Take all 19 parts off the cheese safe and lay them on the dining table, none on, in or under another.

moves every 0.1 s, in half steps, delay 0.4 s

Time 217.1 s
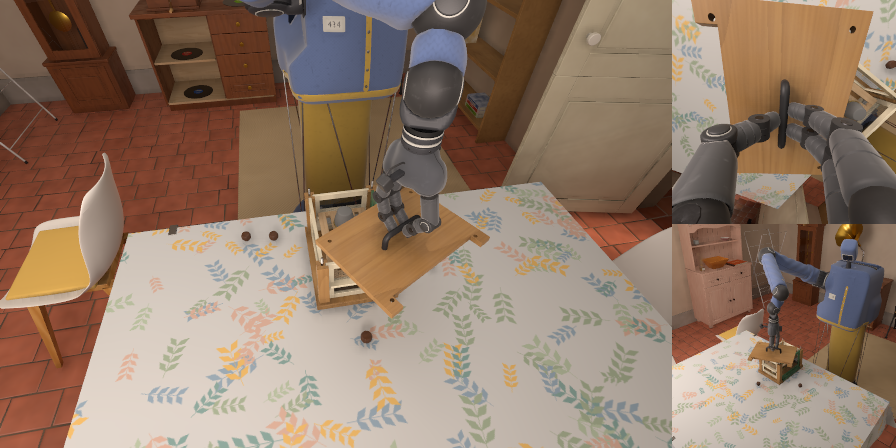C547 R532620355500600500448500585006t500484675i515513678m485513677e440507420

R528502465498546501500e589554481
R527508466498546501500e590560480
R524512465498546501500e599550488
R525514466500546500500e602550491
R527514468500546500500e602564489
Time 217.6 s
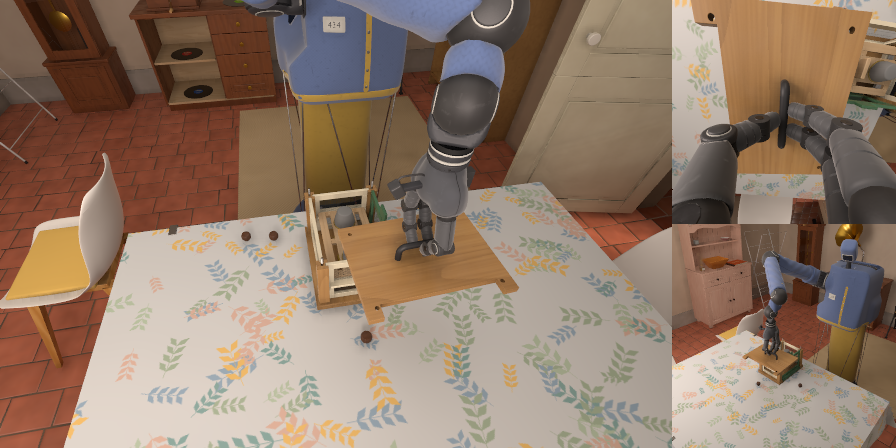C547 R540620344500600500489500599006t500484675i515513678m485513677e453510418

R523518469498546501500e601578485
R522524472498548501500e606578490
R516530473500548500500e608574496
R517532475500546500500e609580497
R513534477499546503500
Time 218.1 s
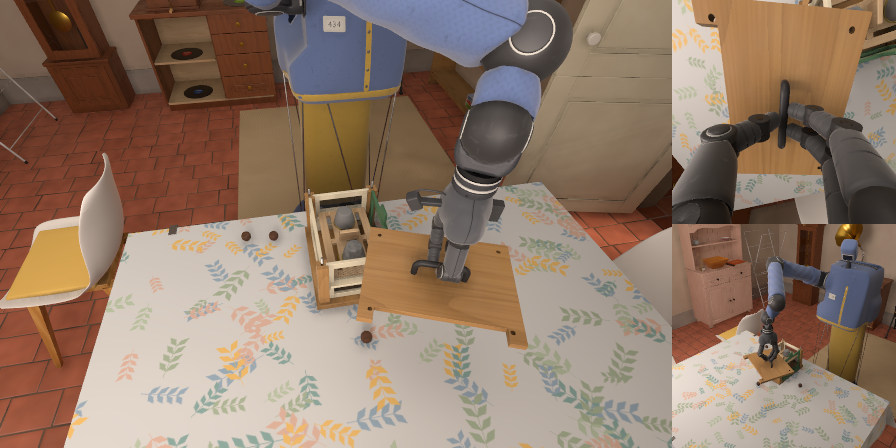C547 R547624334500600501531500595006t500485675i515513678m485513677e467516417

R511540482499546503500
R510546486501548502500e604602503
R504550488500548500500e605598505
R501550491501548502500e604600509
R496554495499548503500e600604509
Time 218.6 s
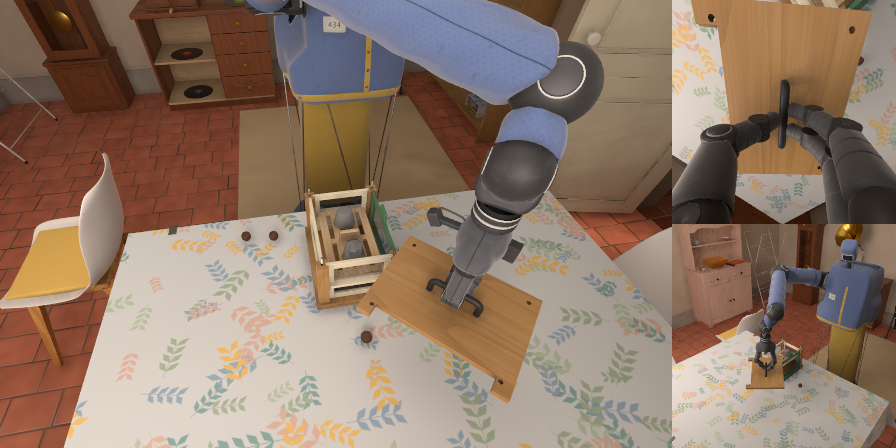C547 R552632327499600501565500576006t500485675i515513678m485513677e480527416

R497560497499548503500e599608511
R493576498501548502500e597616512
R492588503501544502500e595628513
R488604508501534502500e583636510
R485616511500524500500e574646513
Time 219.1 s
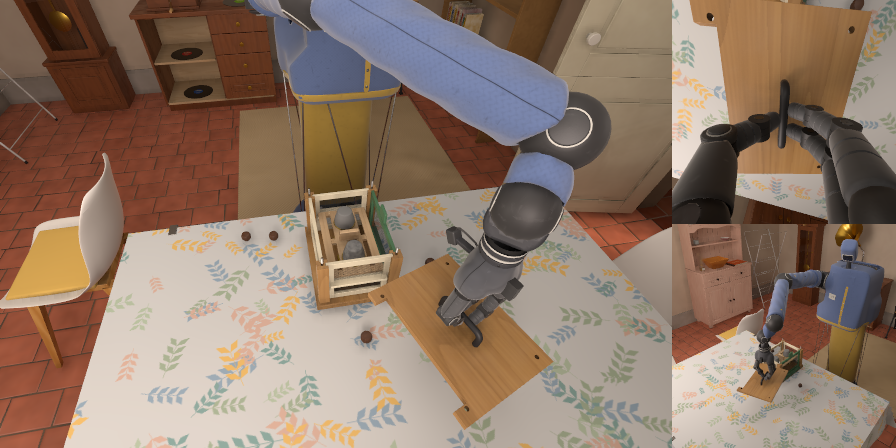C547 R556644322499600501591500542006t500485675i515513678m485513677e490537416

R484618514500514500500e573644516
R480610517e570634519
R481590519e565616523
R479568518e563606523
R479550520e557596525
